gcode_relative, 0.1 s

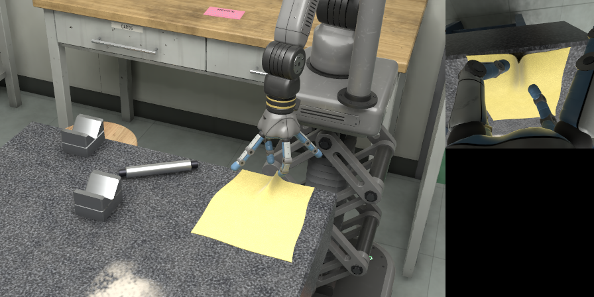R 58 371 867, -4 12 -99, -63 76 12, 40, tips 0 -27 123, 97 0 108, 0 27 123, -92 0 112. Camera -209 1466 1650, 28 -79 -55, -94 -35 3

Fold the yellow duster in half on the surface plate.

G91 G1 X-0.9 Y0.4 Z-1.0 A1.0 B1.0 C-10.1 S40.5
